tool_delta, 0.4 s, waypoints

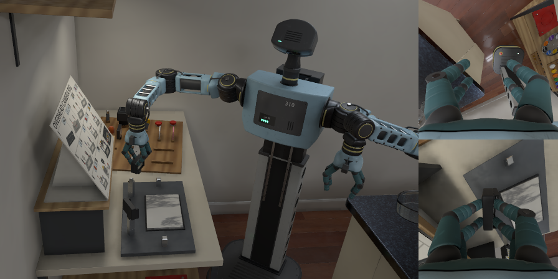R -208 804 1328, 0 100 1, 96 0 -27, 11, tips 19 -14 129, 19 13 130, -19 13 130, -19 -14 130. L 479 679 1046, 0 100 0, -89 0 46, 60, tips 19 38 131, 19 -38 131, -19 -37 131, -19 38 131. Base. Camera 978, 4 46 89, 100 -9 0

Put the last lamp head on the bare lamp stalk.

R477486509500500500489t500520490i500467479m500468479r500532480 L500500500500500500501t500500500i500501500m500500500r500500500 B500500500
